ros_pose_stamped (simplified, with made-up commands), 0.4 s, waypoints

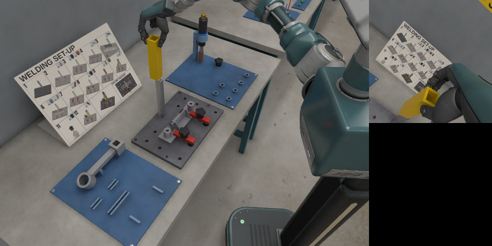R 532 -271 375, 9 2 -100, 92 -38 8, 26, tips 14 24 124, 23 65 125, 6 66 125, -10 42 56, -22 42 51. Base. Camera 399 471 860, 3 -65 -76, -100 -6 1
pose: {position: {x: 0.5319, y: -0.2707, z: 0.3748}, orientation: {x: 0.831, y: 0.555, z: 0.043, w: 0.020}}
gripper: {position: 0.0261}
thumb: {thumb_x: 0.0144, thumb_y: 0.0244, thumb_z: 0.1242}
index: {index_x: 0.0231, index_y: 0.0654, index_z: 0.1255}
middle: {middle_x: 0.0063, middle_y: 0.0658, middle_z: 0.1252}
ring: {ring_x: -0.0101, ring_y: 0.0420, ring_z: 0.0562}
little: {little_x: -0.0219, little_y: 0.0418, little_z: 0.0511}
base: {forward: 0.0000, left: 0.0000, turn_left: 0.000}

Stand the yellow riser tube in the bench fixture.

pose: {position: {x: 0.5253, y: -0.2951, z: 0.3688}, orientation: {x: 0.861, y: 0.505, z: 0.043, w: 0.024}}
gripper: {position: 0.0123}
thumb: {thumb_x: 0.0180, thumb_y: 0.0533, thumb_z: 0.1142}
index: {index_x: 0.0213, index_y: 0.0496, index_z: 0.1204}
middle: {middle_x: 0.0052, middle_y: 0.0519, middle_z: 0.1192}
ring: {ring_x: -0.0096, ring_y: 0.0408, ring_z: 0.0574}
little: {little_x: -0.0213, little_y: 0.0410, little_z: 0.0517}
base: {forward: 0.0007, left: -0.0004, turn_left: 0.000}
